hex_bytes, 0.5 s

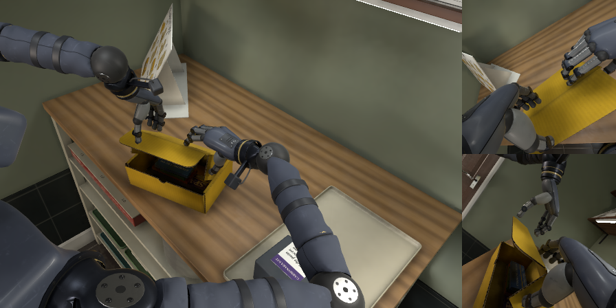R -60 617 695, -46 81 37, -63 -59 50, 81, tips 15 -1 125, 21 95 125, 4 95 125, -13 90 122, -28 92 108. L -191 562 722, -8 98 -16, -45 -18 -88, 64, tips 15 -8 125, 21 -87 125, 4 -86 125, -12 -88 122, -28 -91 109. Base. Camera 1653, 2 66 75, 100 -3 0

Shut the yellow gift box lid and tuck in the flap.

8008008008008008002D08008008008008008008008008008008008008008008008337D79097B880E7BF542800800800800800800800800800800800800800800800800800800
